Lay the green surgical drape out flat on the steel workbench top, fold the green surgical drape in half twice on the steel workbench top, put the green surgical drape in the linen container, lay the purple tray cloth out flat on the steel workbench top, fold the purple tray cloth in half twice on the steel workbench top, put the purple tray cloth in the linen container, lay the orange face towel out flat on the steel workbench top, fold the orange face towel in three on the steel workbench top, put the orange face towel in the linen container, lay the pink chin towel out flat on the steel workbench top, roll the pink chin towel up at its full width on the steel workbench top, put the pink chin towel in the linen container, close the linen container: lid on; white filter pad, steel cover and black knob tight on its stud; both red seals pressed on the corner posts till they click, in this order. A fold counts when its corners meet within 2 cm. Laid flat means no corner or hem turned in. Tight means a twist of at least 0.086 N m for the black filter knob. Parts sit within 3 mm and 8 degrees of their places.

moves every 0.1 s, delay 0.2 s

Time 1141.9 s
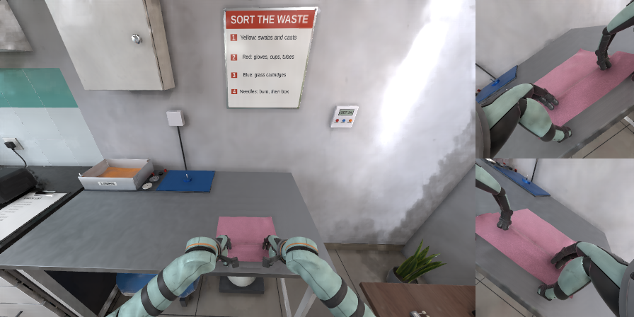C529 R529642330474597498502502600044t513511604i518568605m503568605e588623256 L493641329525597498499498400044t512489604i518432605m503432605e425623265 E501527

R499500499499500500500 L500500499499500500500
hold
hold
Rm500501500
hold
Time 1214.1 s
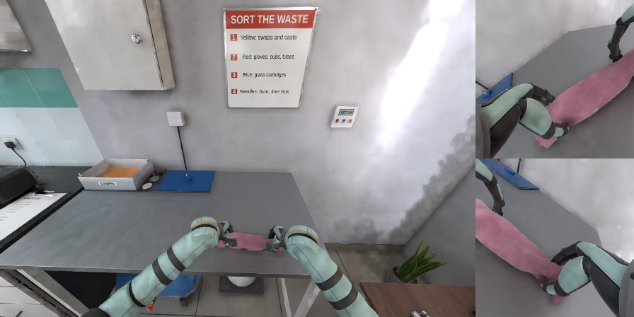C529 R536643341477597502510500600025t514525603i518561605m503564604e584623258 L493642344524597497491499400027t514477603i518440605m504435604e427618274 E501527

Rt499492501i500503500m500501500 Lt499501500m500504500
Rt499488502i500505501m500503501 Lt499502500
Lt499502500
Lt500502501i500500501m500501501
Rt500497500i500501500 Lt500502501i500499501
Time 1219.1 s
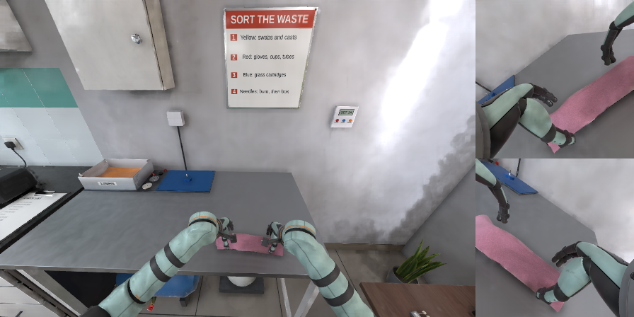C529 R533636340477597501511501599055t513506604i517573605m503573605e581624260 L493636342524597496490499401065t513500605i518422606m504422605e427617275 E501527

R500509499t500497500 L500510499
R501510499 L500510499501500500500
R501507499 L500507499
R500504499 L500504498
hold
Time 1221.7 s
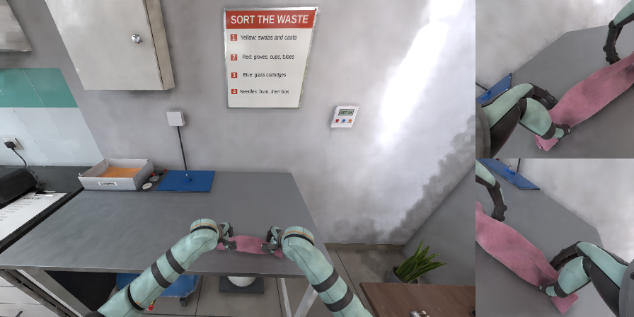C529 R533643340477597501511501599031t513516605i518558605m503561606e582624258 L493643343524597497489499401033t513485605i518439606m504440606e427618273 E501527

Rt499506500i500494500m500494500 L500497499t500495500i500506500m500506500
R500499499t499506500i500493500m500493499 Lt500494500i500506500m500506500
R500499499t499506500i500493500m500493499 Lt500494500i500506500m500507499
R500499499t499507499i500492499m500493499 L500498499t500494500i500506500m500507499
R500498499t499507499i500492499m500493499 Lt500493499i500507499m500507499
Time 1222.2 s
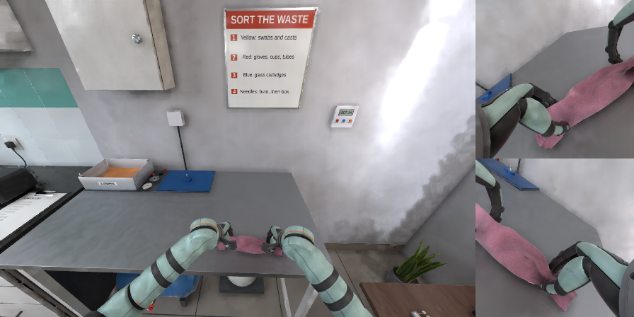C529 R533642340477597501511501599020t514519605i518550606m503554606e582624259 L494642343524597497489499401018t513479605i518448606m504449606e427618273 E501527

Rt499507499i500492499m500494499 L500498500t500492499i500507499m500506499
Rm500494500 Lt500492499i500507499m500507499
Rt499502499i500493498m500494499 Lm500506499
Rm500493499 Lt500498499i500506499m500506499
Rt499502499m500492498 Li500507498m500507499
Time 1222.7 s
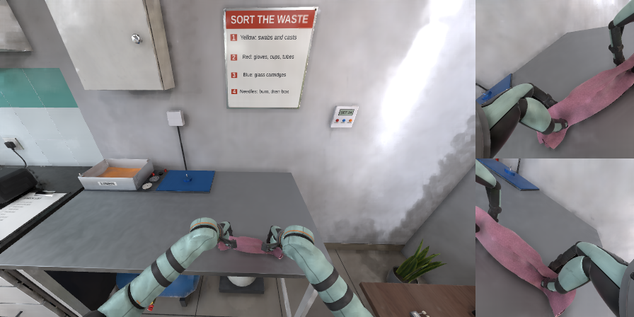C529 R533642340477597501511501599011t513522605i518544606m503548607e582624259 L494642343524597497489499401009t513476605i518455606m504455606e427618273 E501527

Rm500492499
Rm500492499 Lt500491498i499503499m500502498
Rt500508499m501496498 Lt501488498i499503499m500502498
Rt500510498i499497499m501497497
Rt500510498
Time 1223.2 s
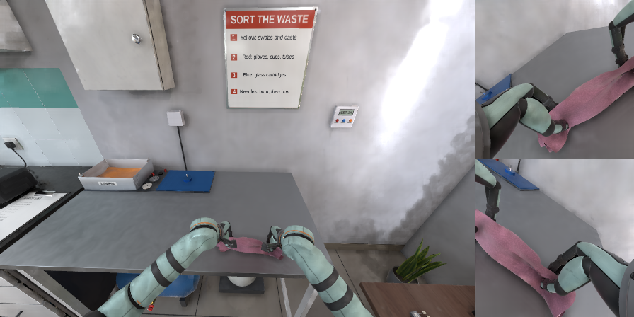C529 R533642340477597501511501599008t513520605i518540605m503542607e582624259 L493642343524597497489499401008t513478605i518458605m504458606e427618273 E501527

Lt501490498
Li499505498
hold
L500499499
hold
hold
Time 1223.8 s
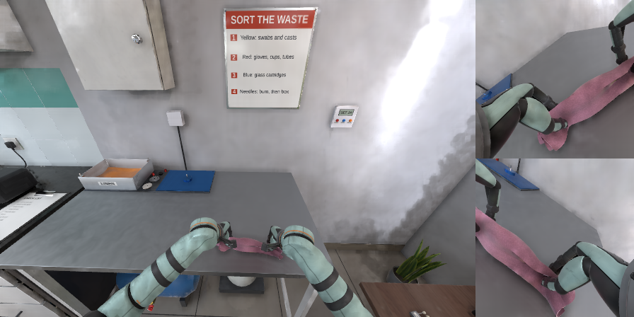C529 R533642340477597501511501599005t514524604i518540605m504542605e582624259 L493642343524597497489499401006t513476605i518458605m504457606e427618273 E501527

R500497499 L500498499
R500495499 L500495499
R500492499 L500492499
R499490499 L500490499m500504498
R500488499 L499488499
R500487499 L499487499t500492498
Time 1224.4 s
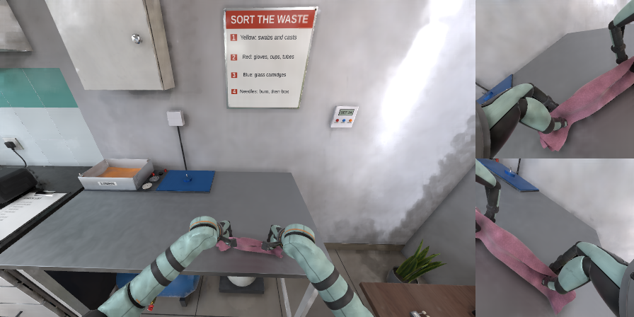C529 R533639339477597501511501599003t514525604i517540605m504541605e581624259 L493639342524597497489499401003t513474605i517458605m504457606e427618274 E501527

R500486499t500506499 L500486499
R500485499 L500484499
R500483499i500496499 L500483500
R500482499m500498500 L500483500
R500482499e499496509 L500482499
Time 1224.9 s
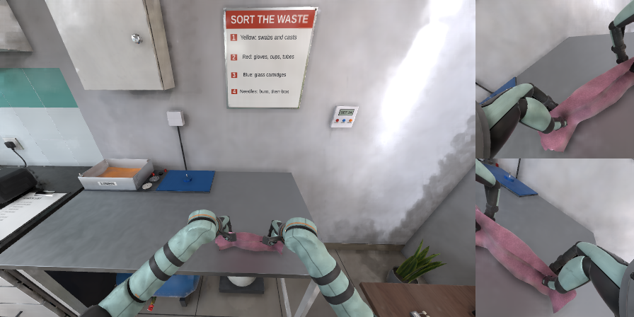C529 R533632340477597501511501599002t514526604i518540605m504541605e579623262 L493631343524597497489499401003t513474605i517458605m503458606e428616276 E501527

R500483499m500497499 L500483498
R500486499 L500486499
R500491499 L500491499
R500496499
L500498499
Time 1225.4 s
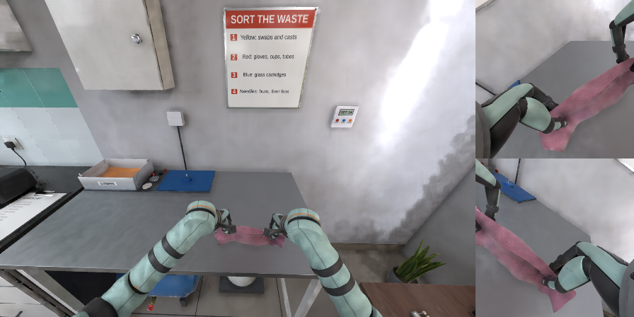C529 R533624339477597501511501599002t514526604i518540605m503541605e578622265 L493625343524597497489500401003t513473605i517458605m503458606e429615278 E501527

L500498499
hold
R499496500501500500500t500509497i499494497m500497498 L500497499t501489497i500506498m500504498
R499492502t500511497i499492497m500496498 L500493501t501486496i499507497m500505497
R499487505502499500500t500512497 L499487504501499500500
R499482508502499500500 L498481507503498500500i499507497
R498478511503499500500m501495498 L498478509503499500500m501505498
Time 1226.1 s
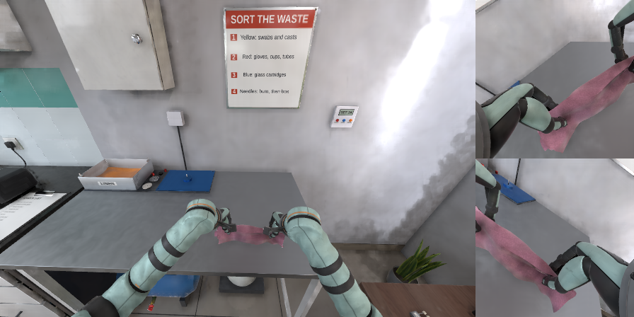C529 R533623340477597502511500599002t514526604i518540605m503540605e578622266 L493623343524597497489499401002t513473605i518459605m503458606e429614279 E501527

R497477513503499500500t500513496i497492496 L498477511503499500500i500508497
R497479513503499500500 L497478512503499500500
R498480514503499500500 L497479513503499499500
R498480516504498499500 L497480514504498499500t501486496m501506497
R497481517504498499500 L496481515504498500500
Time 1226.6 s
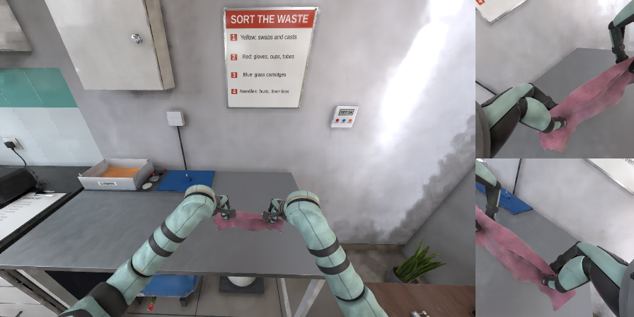C529 R532612347477597506509496599001t514526605i517540605m504540606e575617274 L492612349524597502492504400002t513473605i518459605m503458606e431610285 E501527

R497482518504499500500 L496482516504499500500
R496482520504499500500 L496483518504499500500
R495483523504498500500 L496483520504498500500
R495484524505498500500 L495484522504498500500
R495485525505499500500 L494485523504498500500
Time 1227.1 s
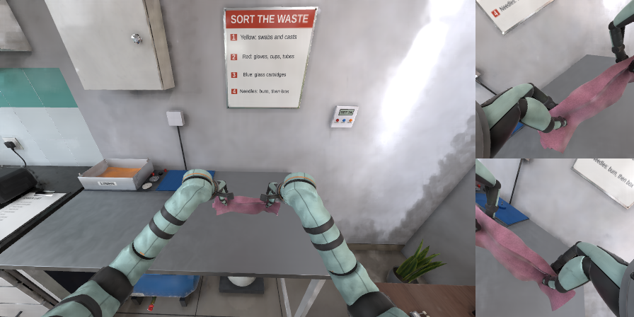C529 R530603358477597512506489599001t513527604i516540605m504540606e574610283 L490603358524597509494511401002t513473605i518459605m504458606e431604291 E501527

R495485526505499500500 L494486524505498500500
R496487523504499500500 L495488521
R497491517503499500500 L496491516503499499500
R498494510 L498494509
R499496503 L499496502502500500500
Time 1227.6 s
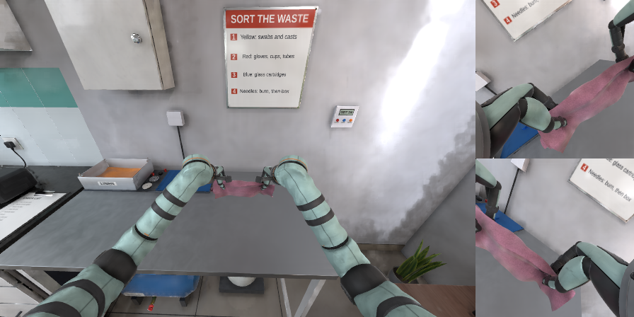C529 R527596372477596518503482598001t513527604i516540605m504540606e572601291 L487596372524596516498517402002t513473605i518459605m504458606e432596296 E501527

L500497499
R501498498501500500500
R501499499
hold
hold
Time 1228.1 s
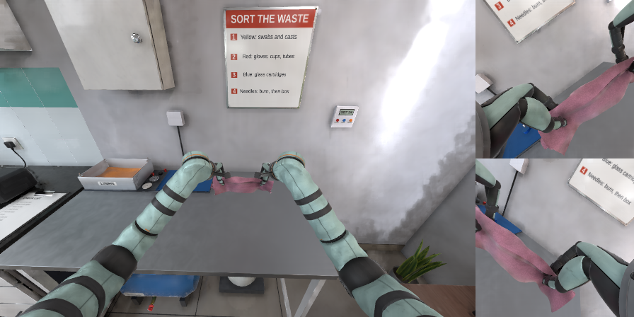C529 R527594375477595520503480598001t513527604i516540605m504540606e572599293 L487594375524595519498520402002t513473605i518459605m504458606e432595297 E501527

hold
B500502500
B501506500
B502512500
B503518500
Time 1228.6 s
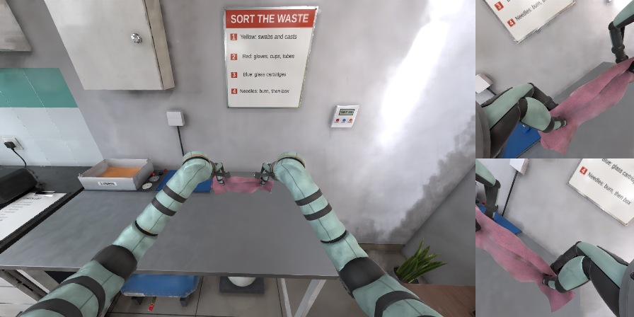C529 R527595375477595520503480598001t513527604i516540605m504540606e572599293 L487594374524595519498520402002t513473605i518459605m504458606e432595297 E501527

B503524500
B504530500
R497498498500500500500 B505536500
B506541500
B507546500
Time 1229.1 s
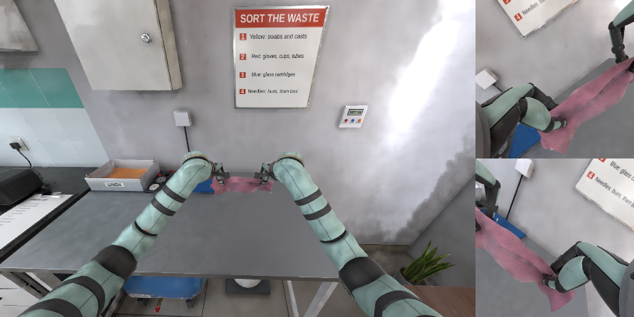C529 R526594375477595520503480598001t513527604i516540605m504540606e571599293 L486595375524595519498520402002t513473605i518459605m504458606e431595297 E501527

B507551501
B508554501
B509558500
B509562500
B509565500
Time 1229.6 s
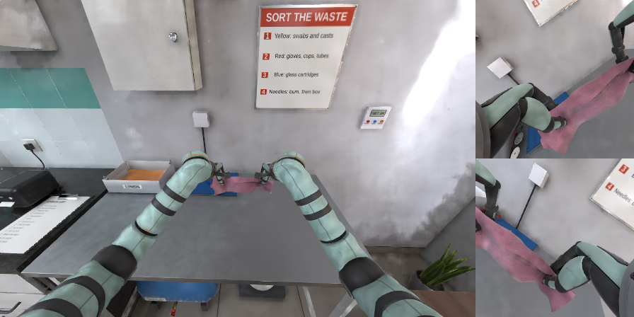C529 R527594375477595520503480598001t513527604i516540605m504540606e575599292 L487594375524595519498520402002t513473605i518459605m504458606e435595296 E501527

B509567500
B510569501
B510570501
B510571500
B510571500
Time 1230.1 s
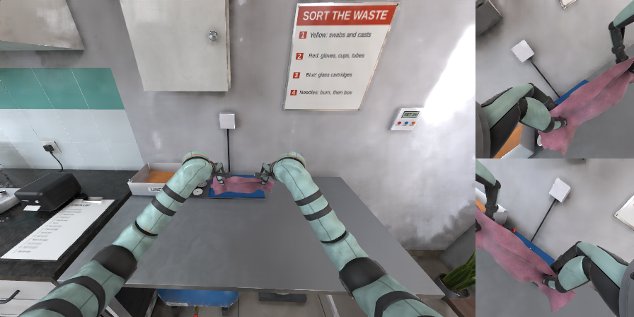C529 R527594375477595520503481598001t513527604i516540605m504540606e572599293 L487595375524595519498520402002t513473605i518459605m504458606e432595297 E501527

B510571500
B510570501
B510569501
B510568500
B510565500
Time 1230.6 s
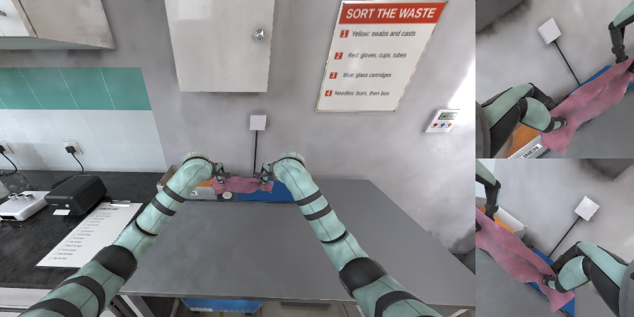C529 R527594375477595520503481598001t513527604i516540605m504540606e576599292 L487595374524595519498520402002t513473605i518459605m504458606e436595296 E501527

B509562500
B508558500
B508555500
B508551501
B507547501
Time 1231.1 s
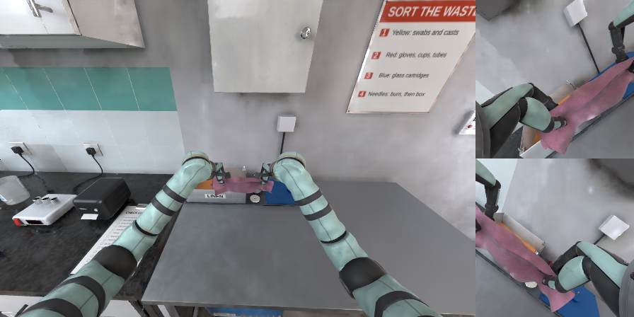C529 R527594375477595520503481598001t513527604i516540605m504540606e573599292 L487595374524595519498520402002t513473605i518459605m504458606e433595297 E501527

B506542500
B505537500
B504531500
B503525500
B503519500
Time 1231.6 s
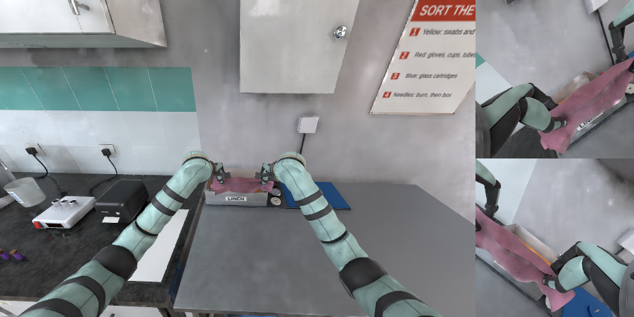C529 R527595375477595519503481598001t513527604i516540605m504540606e575599292 L487595374525595519498520402002t513473605i518459605m504458606e435595296 E501527

B502513500
B501507500
hold
hold
hold
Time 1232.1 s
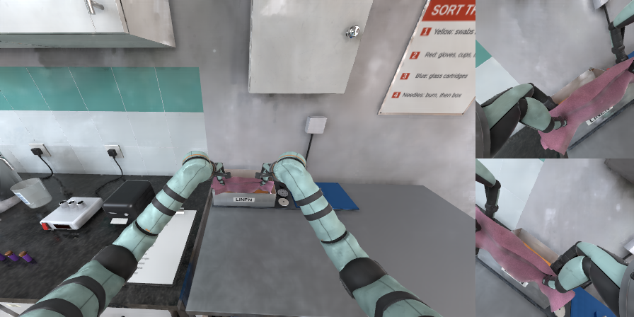C529 R527595375477595519503481598001t513527604i516540605m504540606e573599292 L487595374524595519498520402002t513473605i518459605m504458606e433595297 E501527

hold
hold
hold
hold
hold
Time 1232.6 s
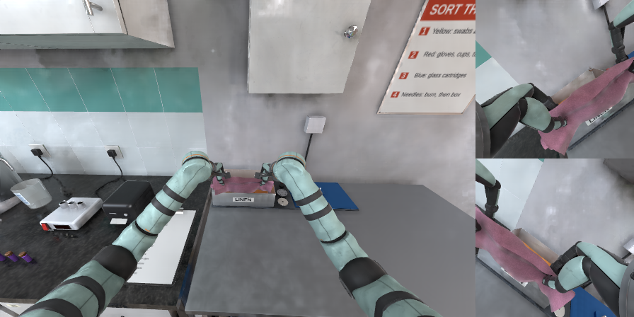C529 R527594375477595520503481598001t513527604i516540605m504540606e572599293 L487595375524595519498520402002t513473605i518459605m504458606e432595297 E501527

hold
hold
R500497499
Re499503504 L500497499e501503503
Re498506506 Le502506506
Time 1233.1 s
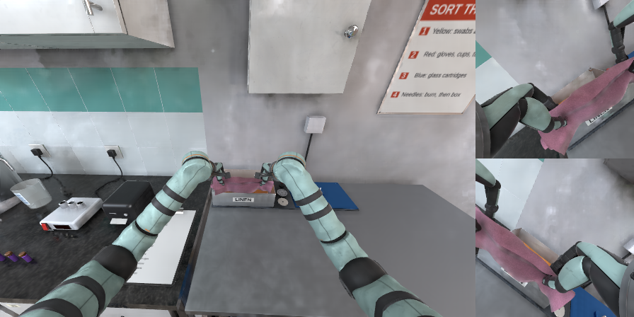C529 R527594375477595520503481598001t513527604i516540605m504540606e572599293 L487595374524595519498520402002t513473605i518459605m504458606e432595297 E501527

Re498508507 L500498499e502508507
Re498508508 Le502508507
R500497498e497509509 Le502509509
Re497511510 Le502510510
Re496511512 L500496498e503511511
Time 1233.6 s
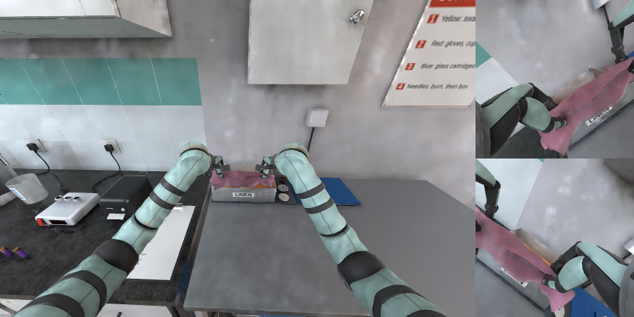C530 R527588373477595519503481598001t513527604i516540605m504540606e571595293 L487588372524595519498520402002t513473605i518459605m504458606e433592297 E501527

Re496511512 Le504512512
R500497499e495511513 Le504511512
Re495511513 Le504511512
Re495511513 Le504511512
Re495511513 L500498498e504511512
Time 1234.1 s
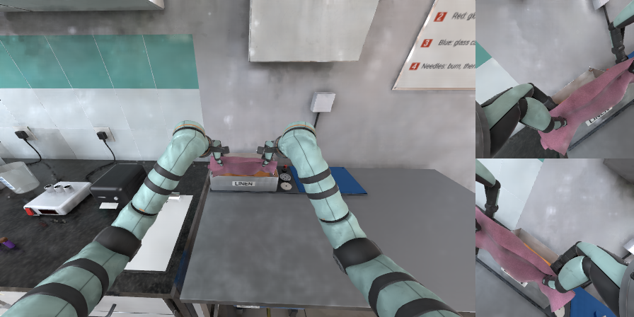C533 R527574367477595520503481598001t513527604i516540605m504540606e568590294 L487574366524595519498520402002t513473605i518459605m504458606e435586298 E501527

Re494511513 Le505511513
R500498498e494510513 Le505510512
Re495508511 L500498499e504508510
Re496506509 Le503506509
R500499498e497505507 L500499498e502505507
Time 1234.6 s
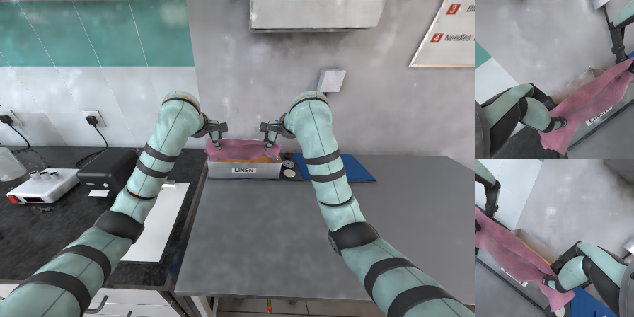C535 R527562361477595520503481598001t513527604i516540605m504540606e566583294 L487562360524595519498520402002t513473605i518459605m504458606e437579298 E501527

Re498505505 Le501505505
R500499499 L500500498
hold
hold
hold
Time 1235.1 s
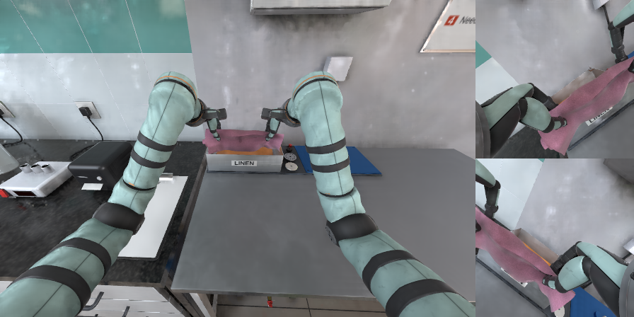C537 R526557358477595520503480598001t513527604i516540605m504540606e564581295 L487557357524595519498520402002t513473605i518459605m504458606e438577298 E501527

L500499499
hold
hold
R501499503 L501499504
R502499509 L502499510
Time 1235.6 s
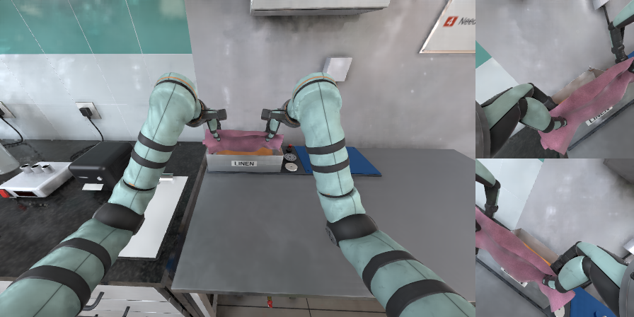C537 R526557358477595520503480598001t513527604i516540605m504540606e564581295 L487557358524595519498520402002t513473605i518459605m504458606e437577298 E501527

R503499518 L504500518
R504500526501500500500 L505501526501500500500
R504501529 L505501530
R504502528502501500500 L504502529
R504501527 L503502527502500500500
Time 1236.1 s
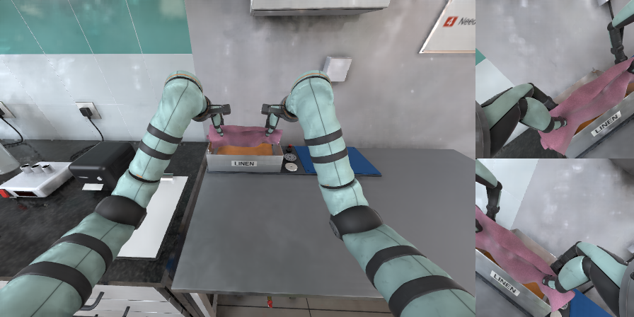C537 R528558370477595519502481598001t513527604i516540605m504540606e565575297 L489558370524595519498520402002t513473605i518459605m504458606e440572300 E501527

R503501526 L502502525
R502502525 L502503524
R502503524 L502504524
R502506524 L501506524
R501508524 L501508524
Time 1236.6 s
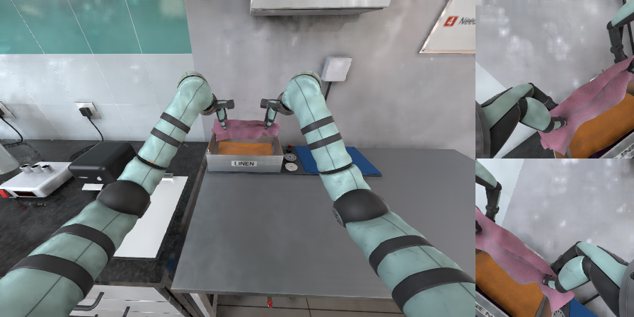C537 R529560384477595520503480598001t513527604i516540605m504540606e565569299 L490560383524595519498520402002t513473605i518459605m504458606e443566302 E501527

R501509523 L501510524
R501511522 L501511522
R501512519 L500512518
R501512514 L500512514
R500511508 L500511508
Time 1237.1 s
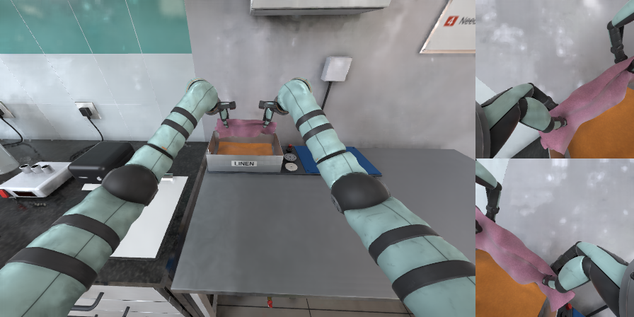C537 R530566398477595520503480598001t513527604i516540605m504540606e562560300 L491566397524595519497520402002t513473605i518459605m504458606e450556303 E501527

R500511503 L500511503
R500511500 L499511500
R500511499 L499511499500500500500
R500511499 L500511499
R500511498 L500511498
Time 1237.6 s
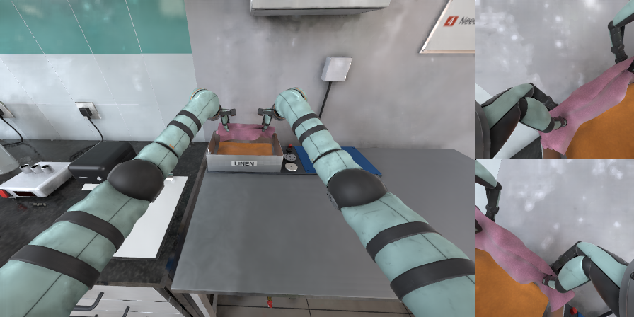C537 R530573402477595521503479598001t513527604i516540605m504540606e559558300 L491574402524595520497521402002t513473605i518459605m504458606e454553302 E501527

R500511498 L500511497
R500511498499500500500 L500511497499500500500
R500511498 L499511497e504502500
R500511498 L499511496e501505500
R500509497 L499510497e502503500
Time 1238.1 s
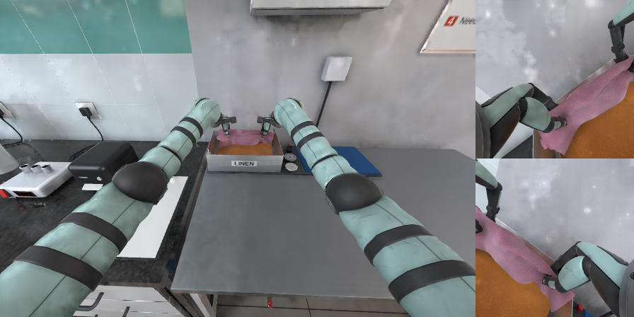C537 R530580403477595520503480598001t513527604i516540605m504540606e559560300 L491581402524595519497520402002t513473605i518459605m504458606e456555302 E501527

R500504496 L499505496
R500503497 L499503495
L499499496
hold
hold
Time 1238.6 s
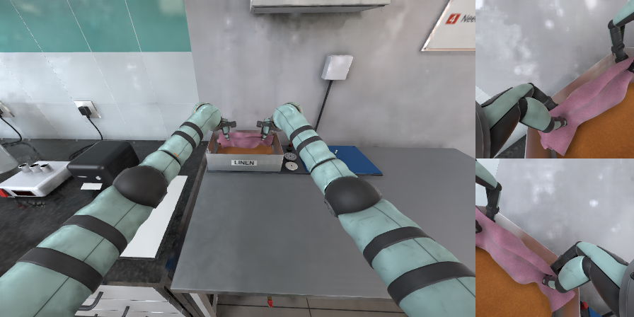C537 R530583403477595520503480598001t513527604i516540605m504540606e559562300 L491584402524595519498520402002t513473605i518459605m504458606e455557302 E501527

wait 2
R500498496
R500498495
hold
R501498496
hold
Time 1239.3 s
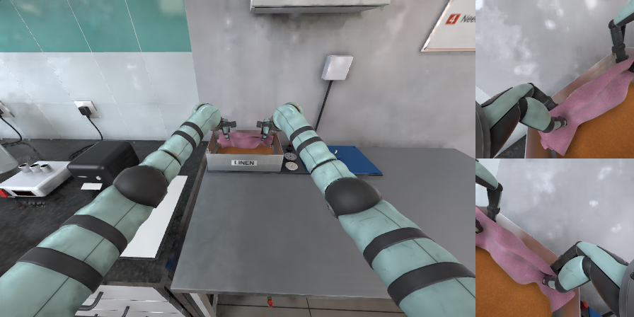C537 R530583402477595520503480598001t513527604i516540605m504540606e559563300 L491584402524595519497520402002t513473605i518459605m504458606e455556302 E501527

hold
hold
R499499497499500500500 L499500495
R499501496 L499501495499500500500
R500503494 L499503494
R501505493499500500500 L500504492499500500500
